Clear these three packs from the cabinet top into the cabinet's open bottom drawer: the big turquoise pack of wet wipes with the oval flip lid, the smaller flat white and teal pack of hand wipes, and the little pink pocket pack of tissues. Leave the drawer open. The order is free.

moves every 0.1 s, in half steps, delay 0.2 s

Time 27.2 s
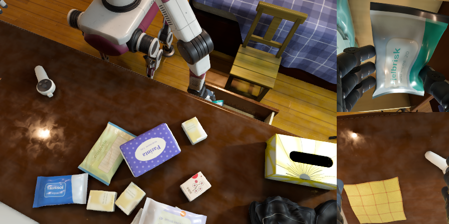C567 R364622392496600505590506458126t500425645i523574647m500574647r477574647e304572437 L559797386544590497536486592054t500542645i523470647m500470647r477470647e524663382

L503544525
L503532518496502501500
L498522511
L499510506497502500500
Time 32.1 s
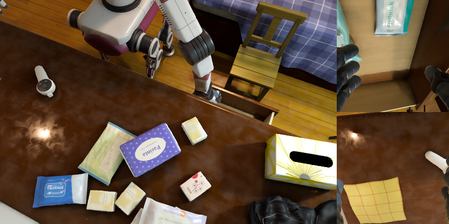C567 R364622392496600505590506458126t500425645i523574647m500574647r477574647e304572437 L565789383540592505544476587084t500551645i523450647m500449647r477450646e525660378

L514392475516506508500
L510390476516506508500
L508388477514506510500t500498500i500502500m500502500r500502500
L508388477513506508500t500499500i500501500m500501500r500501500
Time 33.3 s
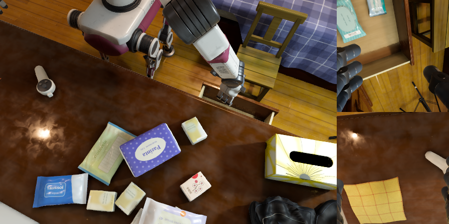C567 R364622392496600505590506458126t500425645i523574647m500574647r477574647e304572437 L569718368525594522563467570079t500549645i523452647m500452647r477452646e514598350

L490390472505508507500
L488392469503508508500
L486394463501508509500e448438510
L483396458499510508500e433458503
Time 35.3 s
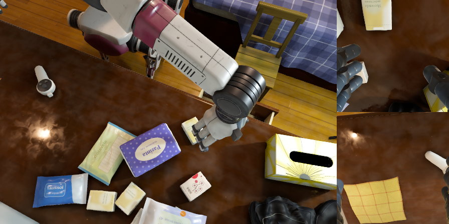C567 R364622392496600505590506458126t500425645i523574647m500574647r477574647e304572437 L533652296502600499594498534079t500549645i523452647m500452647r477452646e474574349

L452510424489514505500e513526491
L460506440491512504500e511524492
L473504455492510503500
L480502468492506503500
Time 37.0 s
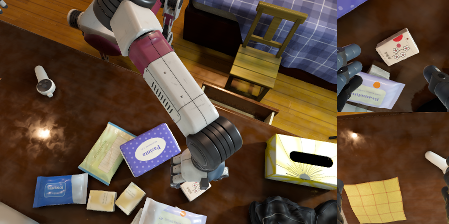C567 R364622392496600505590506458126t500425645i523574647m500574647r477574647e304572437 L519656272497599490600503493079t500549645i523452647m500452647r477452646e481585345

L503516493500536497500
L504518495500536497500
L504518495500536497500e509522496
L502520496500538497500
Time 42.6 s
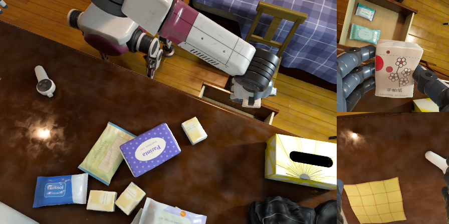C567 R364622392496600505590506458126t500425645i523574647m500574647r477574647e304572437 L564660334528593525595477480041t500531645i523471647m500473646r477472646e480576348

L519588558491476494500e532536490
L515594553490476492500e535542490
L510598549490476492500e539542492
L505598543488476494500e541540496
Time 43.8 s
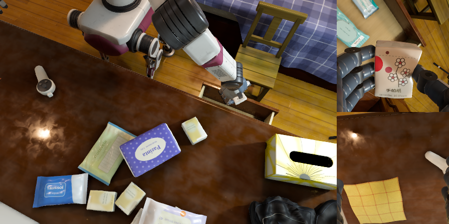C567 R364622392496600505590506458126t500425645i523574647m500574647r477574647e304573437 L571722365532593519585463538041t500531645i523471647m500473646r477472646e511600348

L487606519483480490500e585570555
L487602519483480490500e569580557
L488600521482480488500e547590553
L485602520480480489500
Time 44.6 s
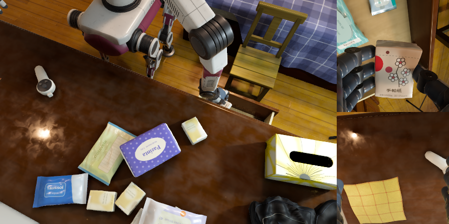C567 R364622392496600505590506458126t500425645i523574647m500574647r477574647e304572437 L566767375543590508561464570041t500531645i523471647m500473646r477472646e531636366

L480602541474484498500
L479600544475486503500
L482590544476488507500
L485578545477492509500
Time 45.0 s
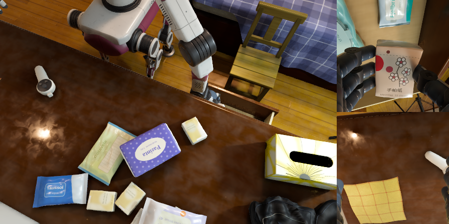C567 R364622392496600505590506458126t500425645i523574647m500574647r477574647e304572437 L563789381547588499549475583041t500531645i523471647m500473646r477472646e524659377

L488562538480494509500
L489548532484496509500
L492534523490498507500
L493524517493498505500
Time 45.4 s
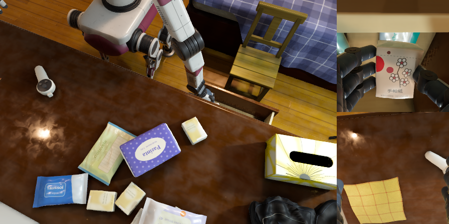C567 R364622392496600505590506458126t500425645i523574647m500574647r477574647e304572437 L560806390543589488543492590041t500531645i523471647m500473646r477472646e519676396

L495514511495500503500
L498506504
hold
hold
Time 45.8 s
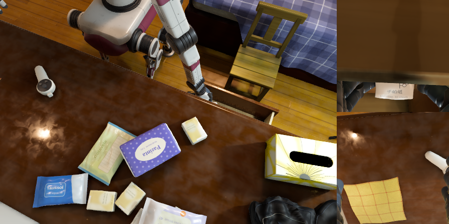C567 R364622392496600505590506458126t500425645i523574647m500574647r477574647e304572437 L559811394541590483541498591041t500531645i523471647m500473646r477472646e514682407

hold
hold
hold
hold
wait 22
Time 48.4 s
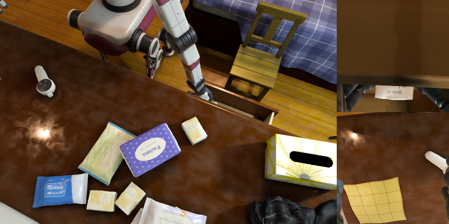C567 R364622392496600505590506458126t500425645i523574647m500574647r477574647e304572437 L559812394540590483542499591041t500531645i523471647m500473646r477472646e514683408

hold
hold
hold
hold
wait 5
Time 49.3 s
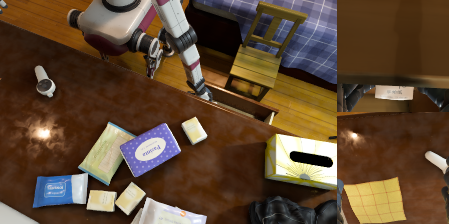C567 R364622392496600505590506458126t500425645i523574647m500574647r477574647e304572437 L559812394540590483542499591041t500531645i523471647m500473646r477472646e514683408

hold
hold
Lt500501500i500498499m500498500r500498500
Lt500507501i500492500m500492501r500492501
Lt500511500i500488500m500487500r500487500
Lt500511500i500488500m500488500r500488500
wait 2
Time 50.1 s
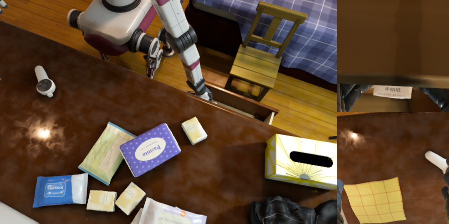C567 R364622392496600505590506458126t500425645i523574647m500574647r477574647e304572437 L559812394540590483542499591052t500536645i523466647m500467647r477466647e514683408

Lm500498500
hold
hold
L507484493505498507500
L514464488512498514500
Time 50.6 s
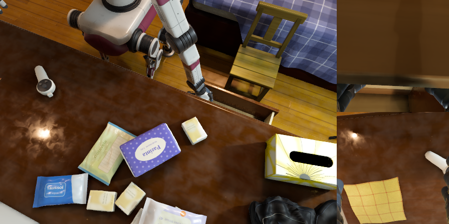C567 R364622392496600505590506458126t500425645i523574647m500574647r477574647e304572437 L559812394540590483542499591067t500543645i523458647m500459647r477459646e514683408

L512438486517498520500e592410418
L504416492517498525500
L495400496512498528500
L487396506511500529500
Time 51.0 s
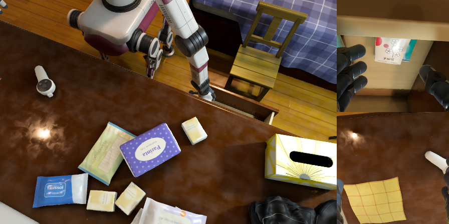C567 R364622392496600505590506458126t500425645i523574647m500574647r477574647e304572437 L561805392533594490541496591067t500543645i523458647m500459647r477458646e526672396

L481394508510500528500
L478396511508500526500
L478410511505500521500
L481428508503500518500
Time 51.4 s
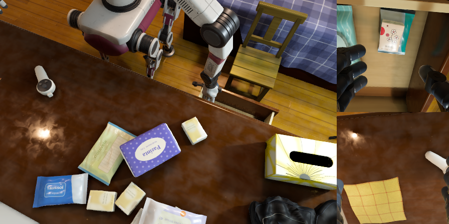C567 R364622392496600505590506458126t500425645i523574647m500574647r477574647e304572437 L558783393515599497541496591067t500543645i523458647m500458647r477458646e545646388

L487448506502500513500
L492462506502500510500
L494480502
L497492502
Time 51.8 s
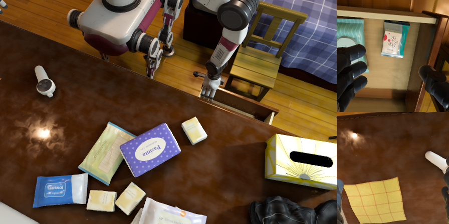C567 R364622392496600505590506458126t500425645i523574647m500574647r477574647e304572437 L554767395503600499542499591067t500543645i523458647m500458647r477458646e554629389

hold
hold
hold
hold
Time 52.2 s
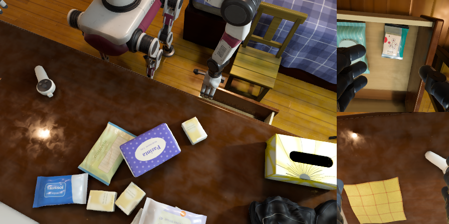C567 R364622392496600505590506458126t500425645i523574647m500574647r477574647e304572437 L553764395500600500542500591067t500543645i523458647m500458647r477458646e555627390

hold
hold
hold
hold
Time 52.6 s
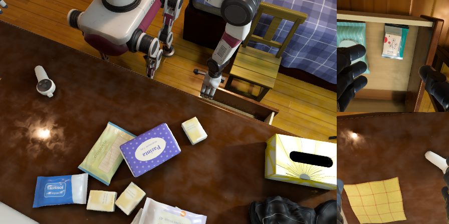C567 R364622392496600505590506458126t500425645i523574647m500574647r477574647e304572437 L553764395500600500542500591067t500543645i523458647m500458647r477458646e555627390

hold
hold
hold
hold
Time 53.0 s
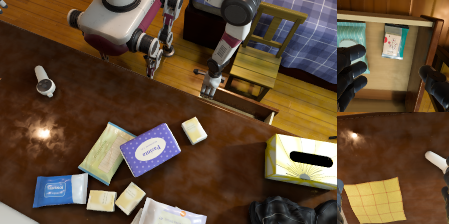C567 R364622392496600505590506458126t500425645i523574647m500574647r477574647e304572437 L553764395500600500542500591067t500543645i523458647m500458647r477458646e555627390

done
